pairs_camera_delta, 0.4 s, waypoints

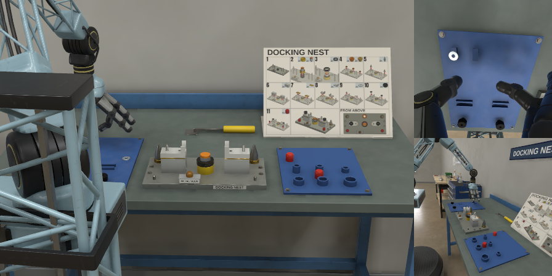R -361 -29 1768, 2 92 40, 100 0 -4, 68, tips 0 -56 176, 30 124 157, 0 36 165, -30 125 157. Base. Camera 750, -1 -92 -40

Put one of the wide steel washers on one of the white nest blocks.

position x=-70 y=+10 z=+51 rotation rx=+0.3 ry=-0.2 rz=+0.2 grip=-26 thumb thumb_x=+0 thumb_y=+16 thumb_z=-15 index index_x=+0 index_y=+0 index_z=+0 middle middle_x=+0 middle_y=-11 middle_z=-4 ring ring_x=+0 ring_y=+1 ring_z=+0 | base forward=+1 left=+0 turn_left=+0.0
